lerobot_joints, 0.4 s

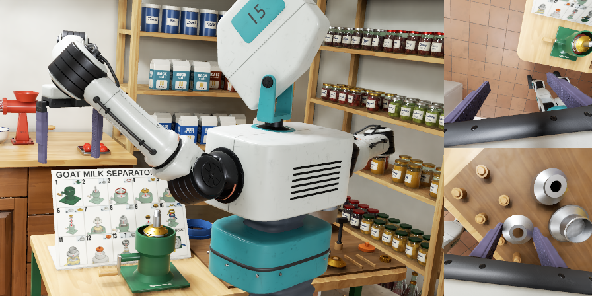R joints 100 81 -113 120 -95 78 14, 357 -376 914, 0 -1 -100, 44 -90 1, 67. L joints -25 135 42 93 -50 94 -149, 426 310 1208, 0 0 -100, 0 -100 0, 128. Torso joints 408. Base. Camera -799 1010 1530, 70 -69 -20, -69 -72 8
{"right_j1.pos": 100.4, "right_j2.pos": 80.8, "right_j3.pos": -113.2, "right_j4.pos": 119.9, "right_j5.pos": -95.4, "right_j6.pos": 78.3, "right_j7.pos": 13.5, "right_grip.pos": 52, "left_j1.pos": -25.2, "left_j2.pos": 135.3, "left_j3.pos": 41.5, "left_j4.pos": 93.3, "left_j5.pos": -49.6, "left_j6.pos": 93.8, "left_j7.pos": -149.2, "left_grip.pos": 100, "t1.pos": 407.6, "forward.pos": 0.0, "left.pos": 0.0, "turn_left.pos": 0.0}

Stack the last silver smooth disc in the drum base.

{"right_j1.pos": 102.7, "right_j2.pos": 65.0, "right_j3.pos": -110.2, "right_j4.pos": 120.5, "right_j5.pos": -89.8, "right_j6.pos": 79.9, "right_j7.pos": 28.7, "right_grip.pos": 48, "left_j1.pos": -25.2, "left_j2.pos": 135.4, "left_j3.pos": 41.6, "left_j4.pos": 93.1, "left_j5.pos": -49.4, "left_j6.pos": 93.9, "left_j7.pos": -149.3, "left_grip.pos": 100, "t1.pos": 406.5, "forward.pos": 0.0, "left.pos": 0.0, "turn_left.pos": 0.0}
